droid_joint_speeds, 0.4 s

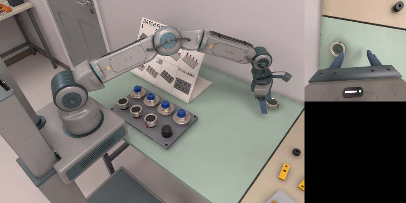R joints 24 73 -35 48 29 53 27, 633 -477 60, 7 -25 -96, -97 -26 -1, 72. Torso joints 612. Base. Camera -182 -729 850, 47 56 -68, 68 -72 -12

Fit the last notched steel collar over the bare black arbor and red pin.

[0.00, -0.02, 0.00, 0.03, 0.00, -0.02, -0.01, 0.34, 0.000, 0.166, 0.000, -0.003]
